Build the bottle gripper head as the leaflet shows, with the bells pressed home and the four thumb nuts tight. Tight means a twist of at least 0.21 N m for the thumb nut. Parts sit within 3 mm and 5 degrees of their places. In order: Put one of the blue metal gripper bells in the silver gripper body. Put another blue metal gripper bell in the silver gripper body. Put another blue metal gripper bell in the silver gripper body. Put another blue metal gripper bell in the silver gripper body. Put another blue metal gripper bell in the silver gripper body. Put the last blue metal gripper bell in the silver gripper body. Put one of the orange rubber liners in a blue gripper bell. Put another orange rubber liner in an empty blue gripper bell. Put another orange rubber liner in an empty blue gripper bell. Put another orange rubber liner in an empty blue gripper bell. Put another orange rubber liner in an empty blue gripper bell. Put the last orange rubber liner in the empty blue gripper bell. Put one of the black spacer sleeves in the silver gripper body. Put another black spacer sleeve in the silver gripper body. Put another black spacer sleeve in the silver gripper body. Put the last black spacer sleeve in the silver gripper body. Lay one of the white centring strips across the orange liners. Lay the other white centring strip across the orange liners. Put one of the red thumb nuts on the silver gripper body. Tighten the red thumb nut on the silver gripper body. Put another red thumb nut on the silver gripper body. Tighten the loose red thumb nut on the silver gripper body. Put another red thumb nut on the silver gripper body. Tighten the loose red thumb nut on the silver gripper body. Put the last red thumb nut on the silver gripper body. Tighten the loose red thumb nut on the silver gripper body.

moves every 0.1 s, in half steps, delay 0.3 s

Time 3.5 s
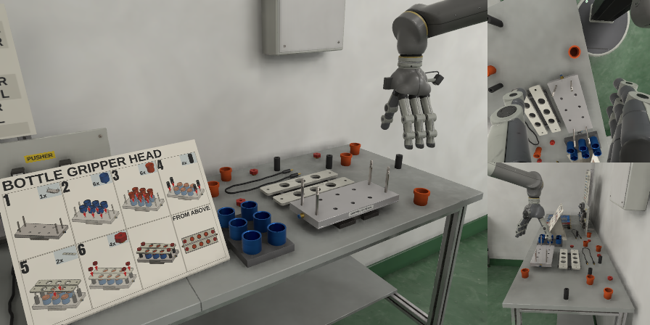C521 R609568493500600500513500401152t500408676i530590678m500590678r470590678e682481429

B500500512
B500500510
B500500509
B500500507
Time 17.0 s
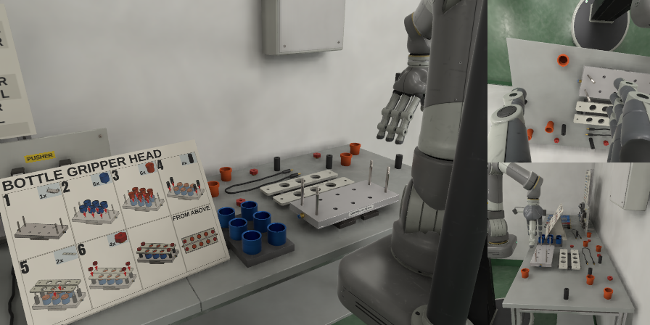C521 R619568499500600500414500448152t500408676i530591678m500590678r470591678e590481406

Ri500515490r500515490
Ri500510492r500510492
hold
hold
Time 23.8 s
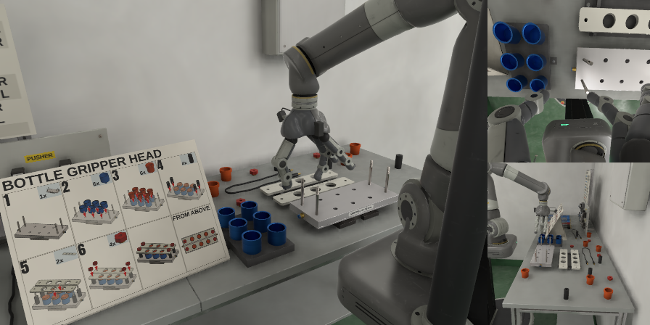C521 R533584456500600500592500538069t500452676i530625657m500545678r470625657e586484378

R467502477502534501500
R468504475499534502500e501498508
R467508474499534502500e503498515
R470518477500532500500
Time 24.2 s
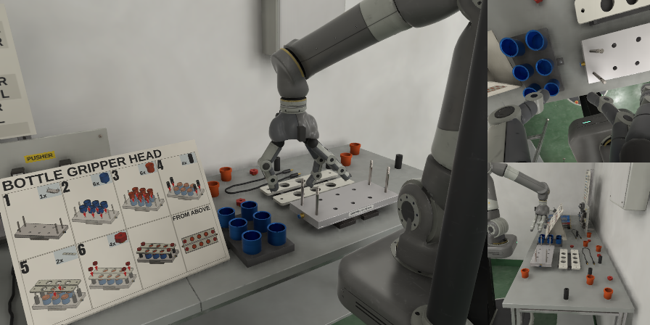C521 R526584451500600501599500512069t500452676i530625657m500545678r470625657e587484379

R475528480500528500500
R478542483499524502500
R483550487499520502500
R487550490502518501500
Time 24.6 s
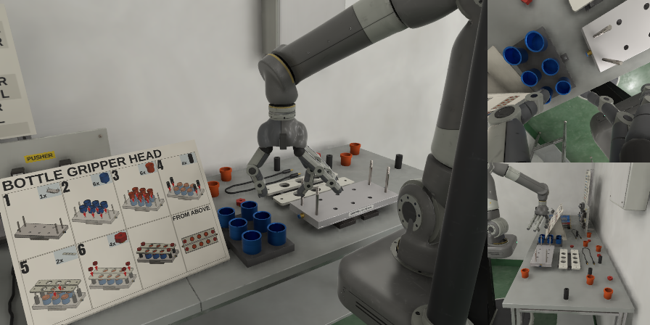C521 R519588445501600500599500487069t500452676i530625657m500545678r470625657e586483383

R492544491502514501500
R495532491499508502500
R496518495499506502500
R498508499
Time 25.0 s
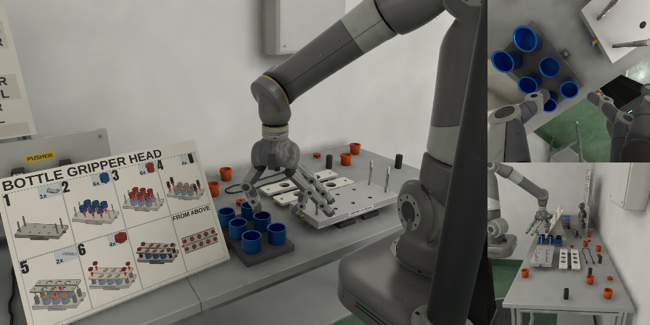C521 R516599443500600500596500474069t500452676i530625657m500545678r470625657e584482389

hold
hold
hold
R504506498
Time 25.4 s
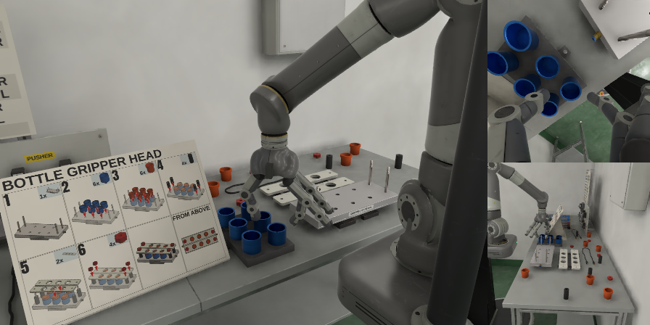C521 R516602442500600500596500471069t500452676i530625657m500545678r470625657e583482391

R505514496
R506524495
R508530496
R507530498
R504526498
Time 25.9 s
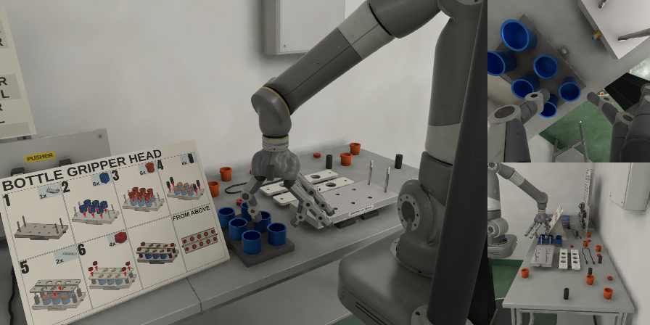C521 R516604442500600500596500471069t500452676i530625657m500545678r470625657e583482392

R501520498
R500514500
hold
hold
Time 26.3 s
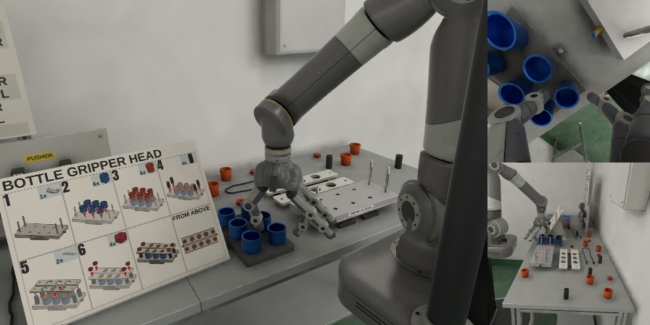C521 R517611441500600500596500471069t500452676i530625657m500545678r470625657e582482397

hold
Rt500505500m500495500
hold
Rt500505500
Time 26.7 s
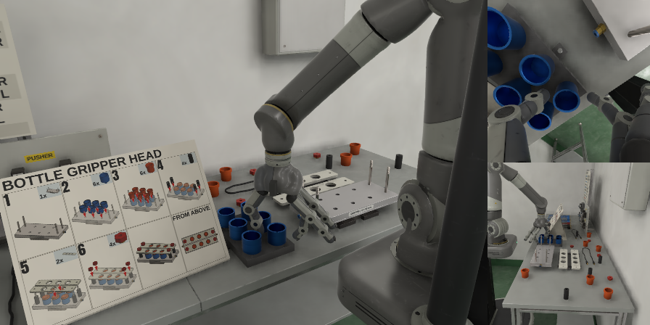C521 R517611441500600500596500471069t500452676i530625657m500545678r470625657e582482397

Rt500505500m500496500
Rt500505500m500496500
Rt500505500m500495500
Rt500505500m500496500
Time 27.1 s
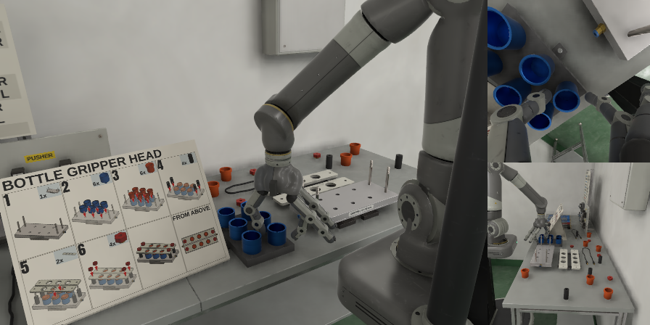C521 R517611441500600500596500471058t500458676i530625657m500539678r470625657e582482397

Rt500505500m500496500
Rt500505500m500496500
Rt500505500m500496500
Rt500501500m500496500
Rm500496501
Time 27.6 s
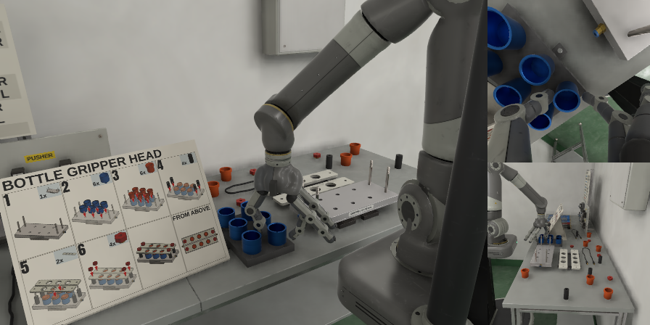C521 R517611441500600500596500471048t500463676i530625657m500535678r470625657e582482397

Rt500499500m500496501
Rt500507498i500499501m500493498r500499501
Rt500519495i500494505m500477492r500494505
Rt500529490i500493506m500462483r500493506
Rt500530489i500492506m500459480r500492506
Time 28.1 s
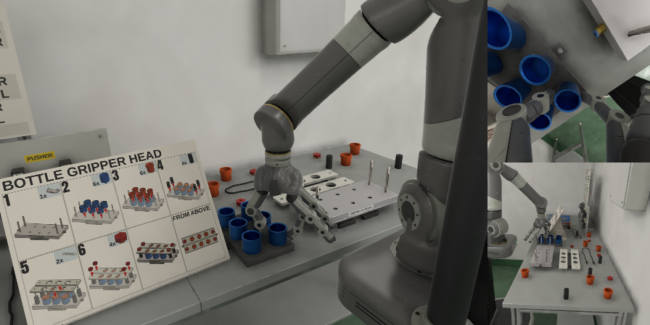C521 R517611441500600500596500471042t500464676i530624657m500530679r470625657e582482397

Rt500531488i500492506m500457479r500492506
Rt500530489i500492506r500492506
Ri500492505r500492505
Ri500492505r500492505
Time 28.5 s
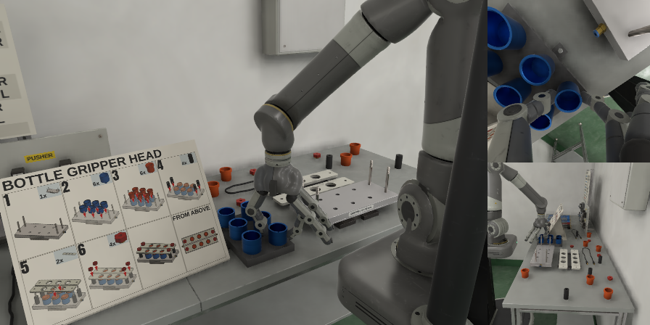C521 R517611441500600500596500471038t500467675i530617663m500529678r470617663e582482397

Ri500492505r500492505
Ri500492505r500492505
Ri500492504r500492505e505500506
Ri500493503r500494503
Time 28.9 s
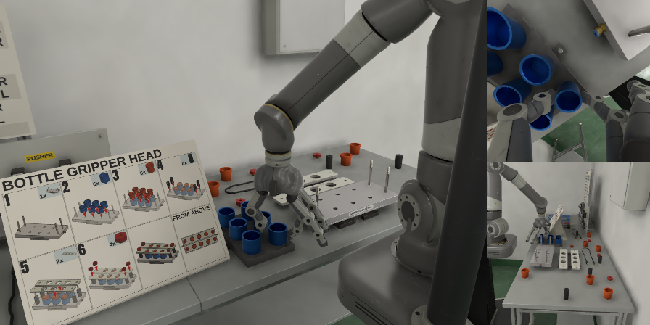C521 R517611441499600500596500471038t500467675i530607670m500529678r470607670e582482397

Ri500494503
Re504498508
Rr500498501
hold
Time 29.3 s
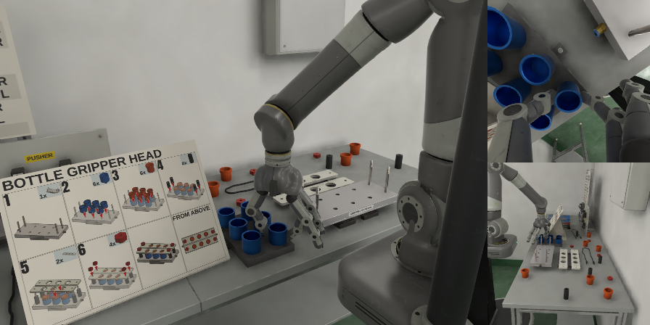C521 R517611441499600500596500471038t500467675i530597675m500529678r470598675e583482398

hold
Re505500506
hold
R501496498
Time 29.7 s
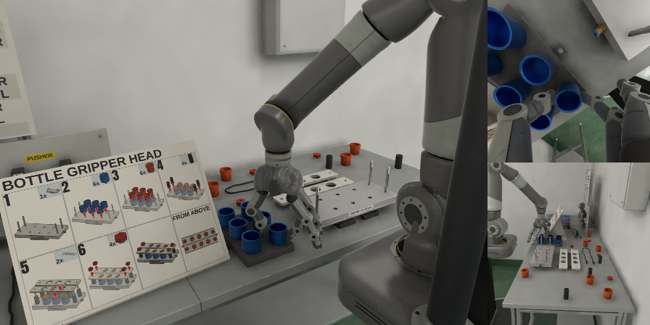C521 R517611441499600500596500471038t500467675i530595676m500529678r470596676e583481399

R502492501
R502484501
R502474501
R504462501
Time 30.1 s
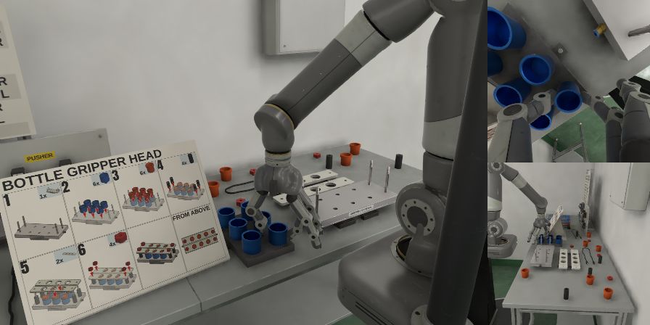C521 R517611441499600500596500471038t500467675i530595676m500529678r470596676e584481400

R509450505
R513434510
R515424514
R514418518
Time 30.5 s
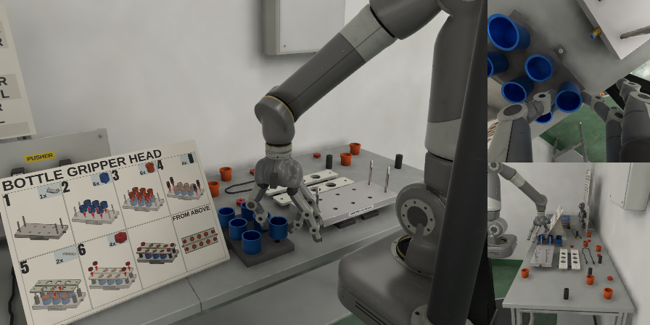C521 R518604441499600500596501471038t500468675i530595676m500529678r470596676e588481394

R517420521501502498500
R525430527501504498500
R536446535498508499500e518502493
R547464547498514499500
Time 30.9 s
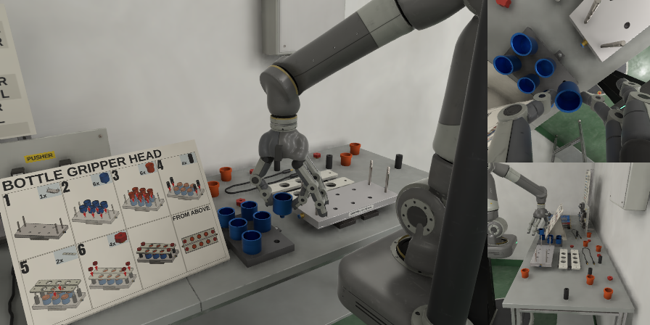C521 R522585445499600501596501471038t500468675i530595676m500529678r470596676e593483385

R557478560498518499500
R566490569500522497500
R570498572501522498500
R570500572501522498500
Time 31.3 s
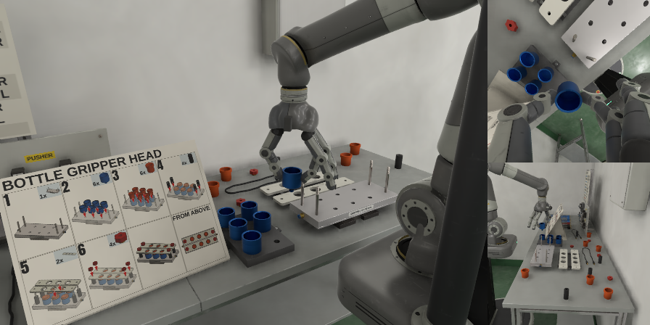C521 R530577453499600500593501463038t500468675i530595676m500529678r470596676e595483383

R570500567501522498500
R569506564501522498500
R569514564501520498500
R565524560501516498500
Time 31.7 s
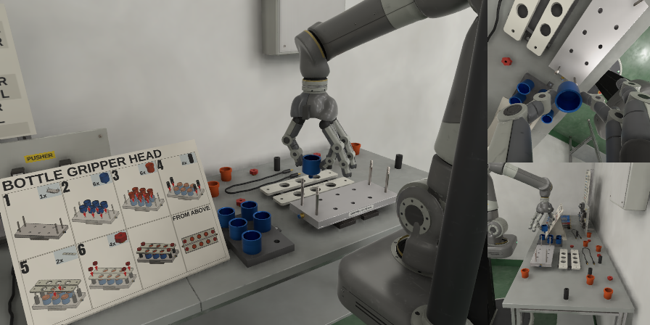C521 R545576469500600500586500448038t500468675i530595676m500529678r470596676e593482387

R555532556501512498500
R544540544500510500500
R531546535502508501500
R520550520503504500500
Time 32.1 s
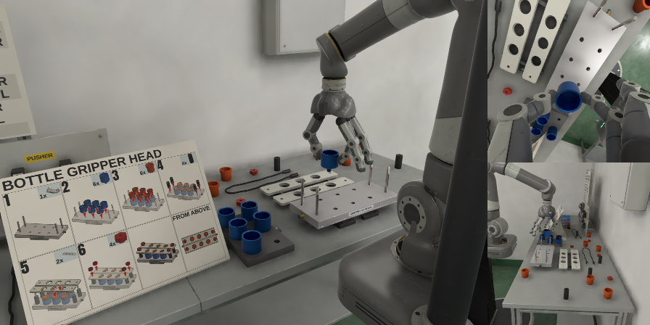C521 R560580483500600500578500437038t500468675i530595676m500529678r470596676e590481395

R509548507
R503544502
R502536501
R502524501
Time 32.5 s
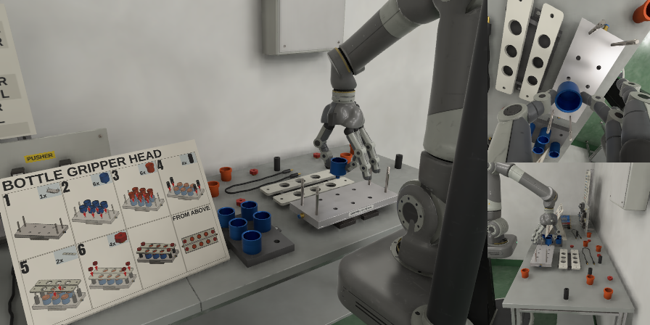C521 R566591489499600500575500433038t500468675i530595676m500529678r470596676e589481403

R501514498
R500506497
hold
hold
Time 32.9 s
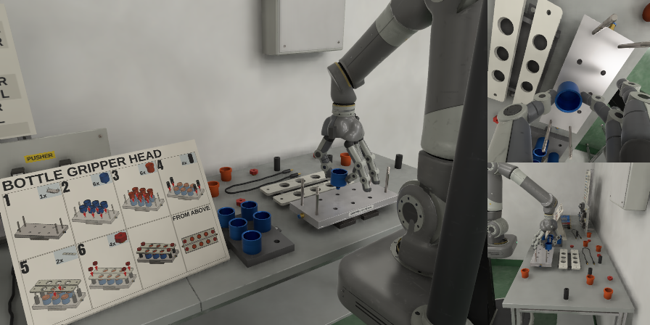C521 R567598490500600500575500434038t500468675i530595676m500529678r470596676e588481405

R500502500498500499500
R500506503m500456478r500499500
R499512504500500497500
R498514503498500496500
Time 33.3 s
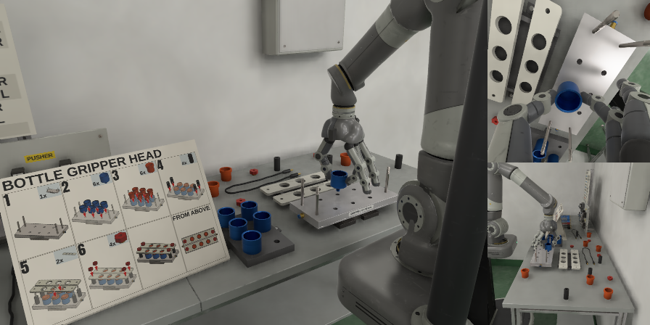C521 R567598489500600500575500434038t500468675i530595676m500529678r470596676e588481406

R497512500
R497510500
R498508499
R500508500
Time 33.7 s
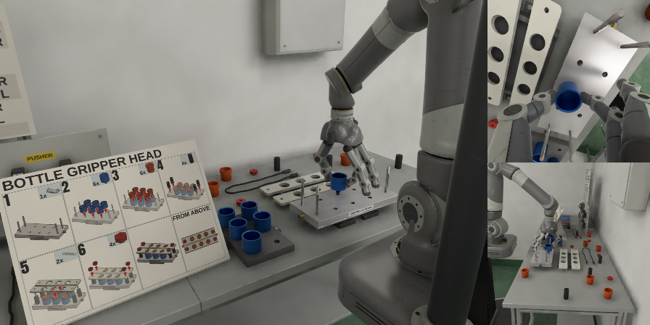C521 R566601490502600499575498433038t500468675i530595676m500529678r470594676e587482409

R500508500
R500508500
hold
hold
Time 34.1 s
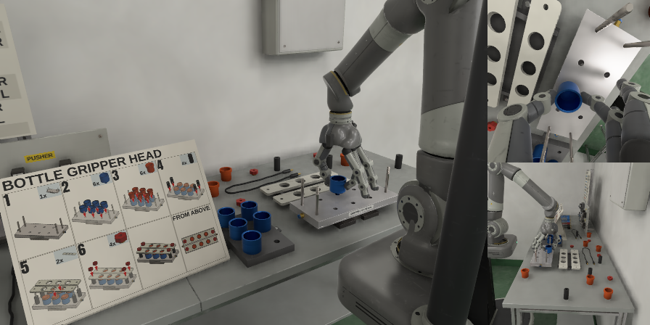C521 R566603490502600499575498434038t500468675i530595676m500529678r470594676e587482410

hold
R499502502
R499504502
R500508500
R500510500
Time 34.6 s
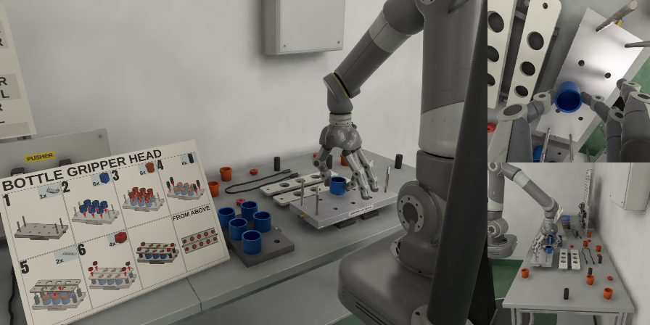C521 R566603490502600499575498434038t500468675i530595676m500529678r470594676e587482410

R498512499
R498514499
R497514500
R499516502
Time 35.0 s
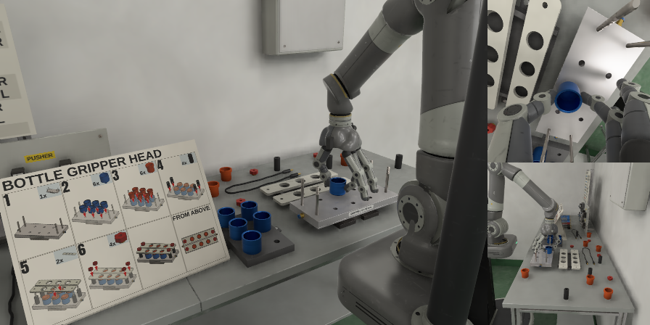C521 R566604490502600499575498433038t500468675i530595676m500529677r470594676e586482411

R500514500
R500512500t500528491
hold
hold
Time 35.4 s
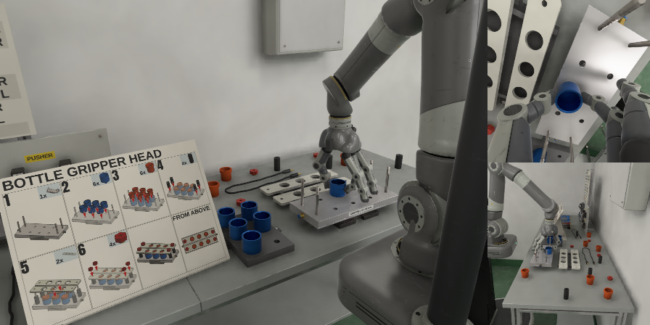C521 R566605490502600499575498433038t500469675i530595676m500530677r470594676e586482411

R499514502
R499516502
R500520503t500529489m500456480
R502522501
R502524501
R501524498
R501524498
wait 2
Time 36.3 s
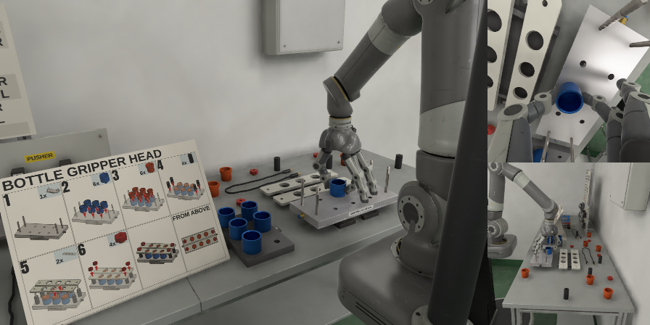C521 R566606490502600499575498433038t500470674i530595676m500531677r470594676e586482412

R503522500
R503518500
R503514500
R504508501
R503502500
R503496500
R502494501
R502494501
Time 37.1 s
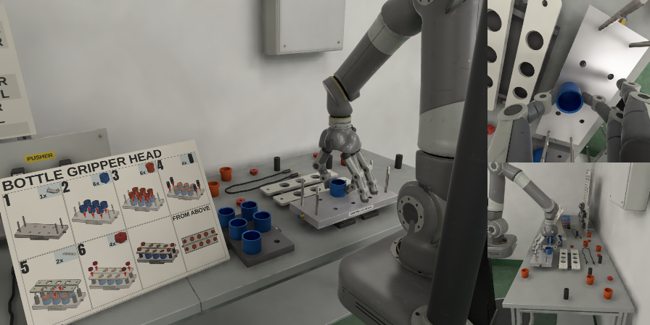C521 R566605490502600499575498434038t500469675i530595676m500531677r470594676e586482411

hold
R502494501
hold
R502494501
Rt500522493m500465487
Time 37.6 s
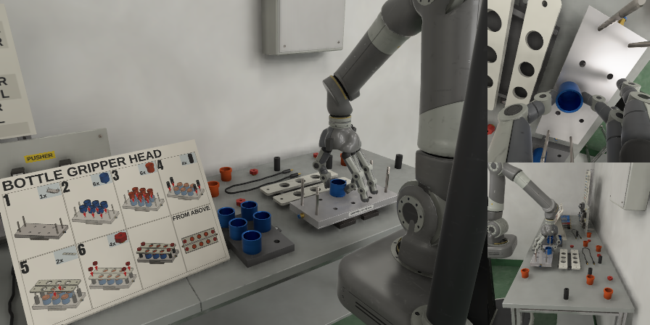C521 R566605490502600499575498434038t500469675i530595676m500531677r470594676e586482411

Rt500508498m500488497
Rt500499500m500501500
Rt500498500m500502500
Rt500497500m500502500
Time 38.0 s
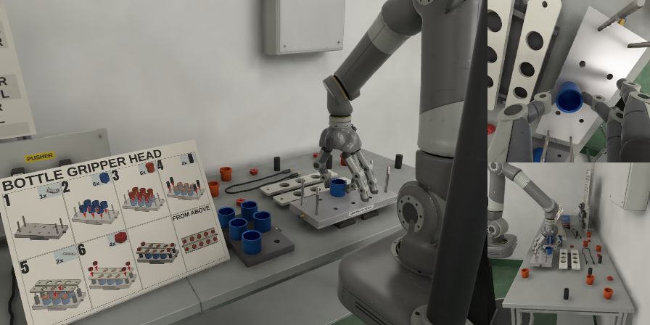C521 R566605490502600499575498434039t500469675i530595676m500531678r470594676e586482411

Rt500496500m500503500
Rt500489500i500515492m500509500r500515492
Ri500519489r500517491
Ri500518489r500517490
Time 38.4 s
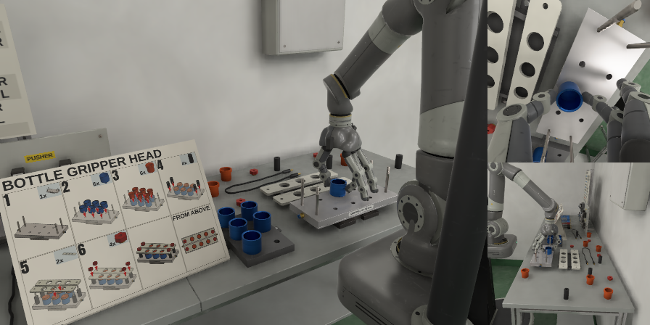C521 R566604490502600499575498434045t500466675i530595676m500534678r470594676e586482411

Ri500515489r500516489
Ri500512491r500513490
Rr500509492
Ri500504496
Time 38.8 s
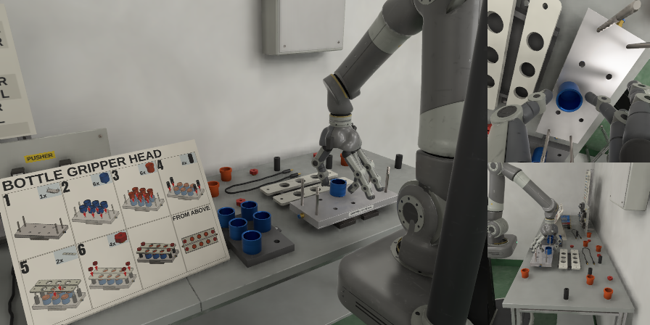C521 R566604490502600499575498434062t500456675i530614666m500542678r470612667e586482411

Rr500505496
Ri500502498r500505496
hold
R500494500
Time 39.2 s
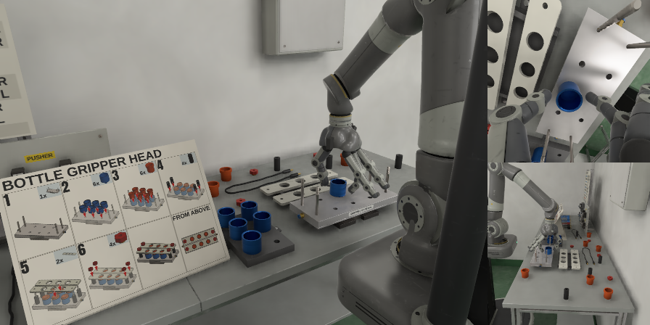C521 R566604490502600499575498434063t500456675i530622659m500542678r470619662e586482411

R498488499
R498474499
R498460496
R495446494
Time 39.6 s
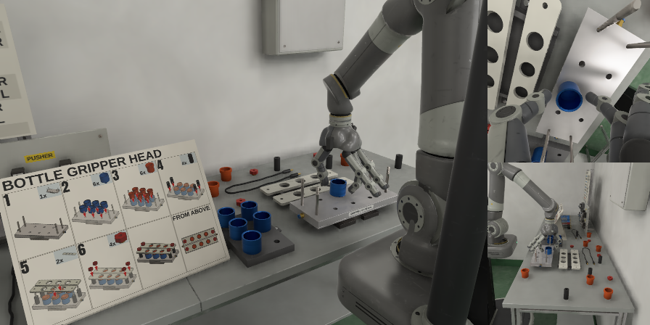C521 R566603490502600499575498434063t500456675i530623659m500542678r470624657e587482410

R487440490
R471442485500496500500
R457452477500492500500
R440470466499488502500
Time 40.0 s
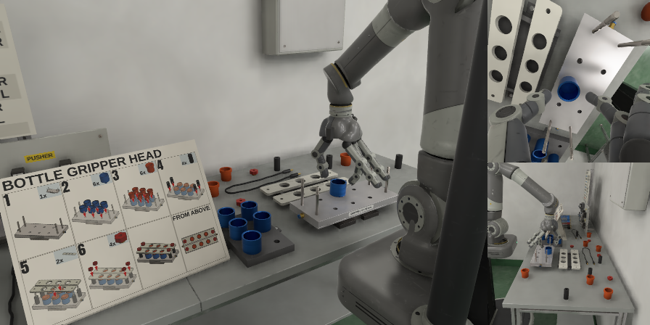C521 R565594489502600499575498434063t500456675i530623659m500542678r470624657e588481403

R426486458499484502500
R417498453499484502500
R414500451499484502500
R415502449500482503500
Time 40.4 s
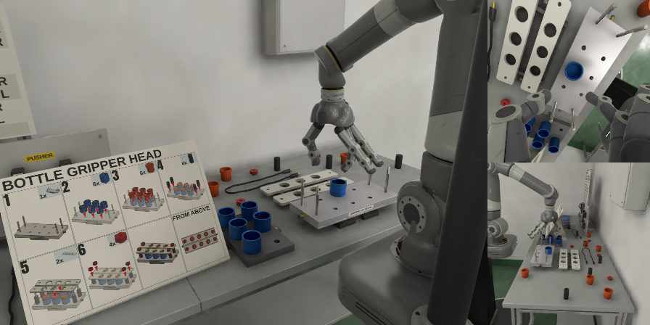C521 R554585483501600500579499439063t500456675i530623659m500542678r470624657e589481397

R415504449500482503500
R418508452500482503500
R423514456500484503500
R428522459499486502500
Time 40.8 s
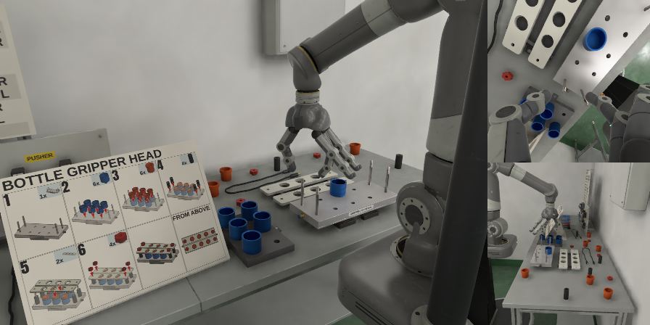C521 R533585470501600500587499451063t500456675i530623659m500542678r470624657e589481397

R434530464499488502500
R441544472499490502500
R453552479500492503500
R468556483500494503500
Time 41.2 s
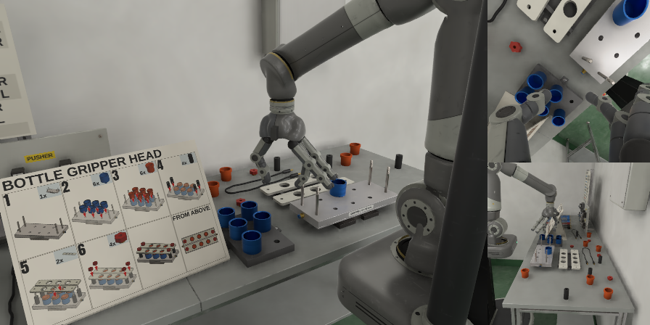C521 R519589462501600500592499461063t500456675i530623659m500542678r470624657e585481401

R481558488
R489554494
R496548499
R500536500500498500500
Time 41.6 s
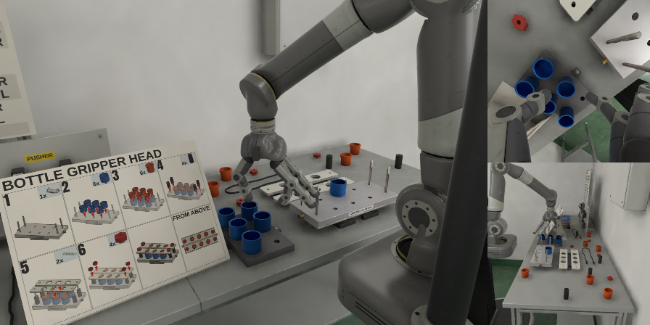C521 R509600457500600500594500466063t500456675i530623659m500542678r470624657e579482409

R503526500
R502516501
R502508501
hold
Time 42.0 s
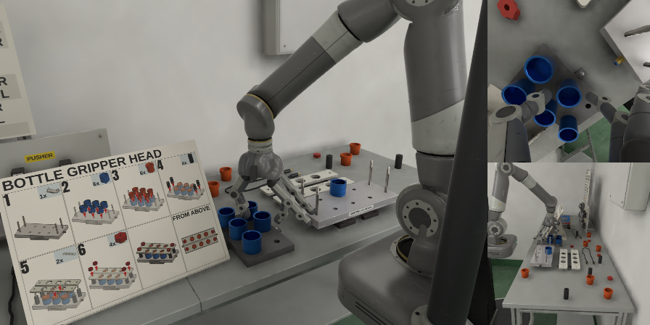C521 R508610457500600500594500467063t500456675i530623659m500542678r470624657e576483414

hold
hold
Rt500505501i500502498m500495500
hold
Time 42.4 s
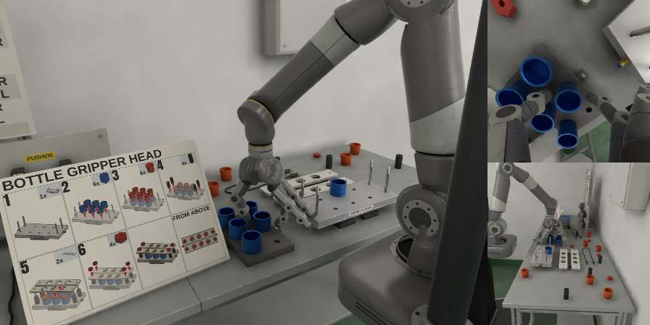C521 R509612457500600500594500467063t500456675i530623659m500542678r470624657e575483415

Rm500495500
Rt500505500m500495500
Rt500505500m500495500
Rt500506500m500494500
Rt500506500m500494500
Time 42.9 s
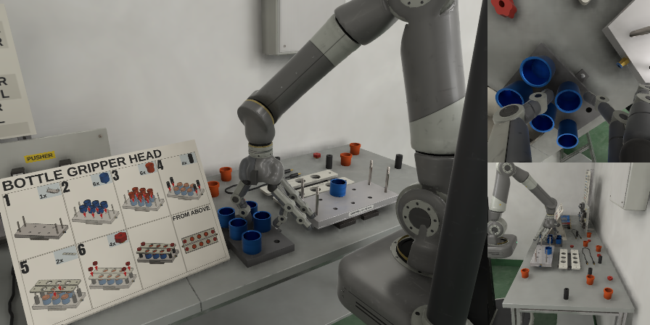C521 R509612457500600500594500467053t500461676i530622659m500537678r470624657e575483414

Rt500506500m500494500
Rt500501500m500498500
Rt500511497i500501499m500483495r500498501
Rt500522492i500497502m500467486r500495504
Rt500530488i500493505m500456479r500493506
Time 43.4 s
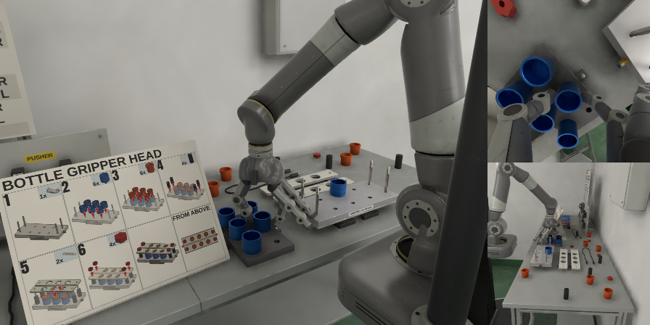C521 R509612457500600500594500467042t500466676i530622659m500531679r470624657e575483414

Ri500492506r500492506
Rt500530489i500495504m500456480r500492506
Ri500498501r500492506
Rt500529489r500492505
Rr500492505
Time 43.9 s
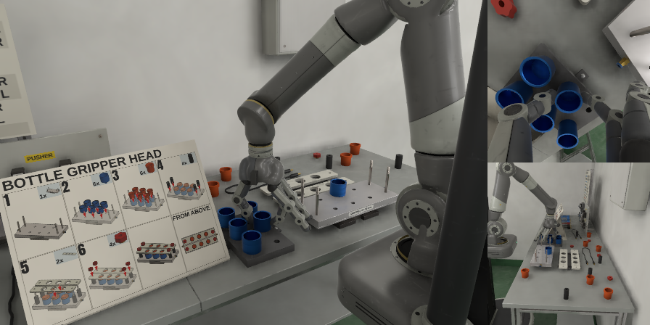C521 R509612457500600500594500467038t500468675i530610669m500530678r470616664e575483415

R500498500i500502498r500492505
R500494500r500492505
R503488500r500492504
R503480500
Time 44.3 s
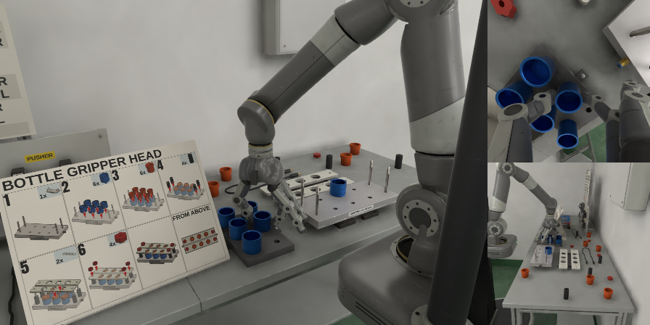C521 R509612457500600500594500466038t500468675i530604673m500530678r470606670e575483414

R503472500
R503462502r500497501
R509448507
R515434514
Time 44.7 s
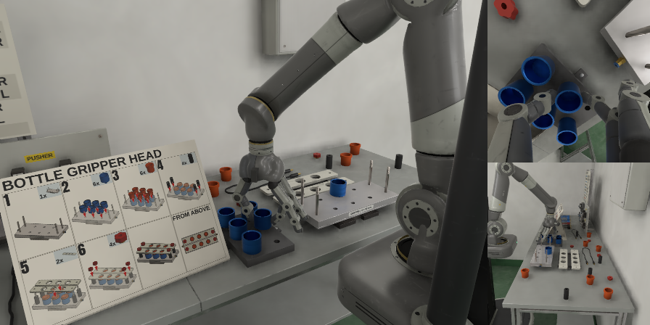C521 R509608457500600500594500466038t500468675i530602674m500530678r470597675e577483412

R522426517
R529420518
R537422521500502500500
R545428527500506500500
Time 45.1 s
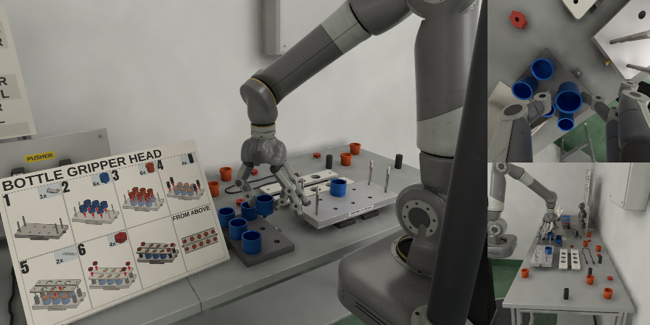C521 R511596459500600500594500466038t500468675i530602674m500530678r470595676e583482405

R550444531498510499500
R551458532498516499500
R555476533500522497500
R561490532501530498500
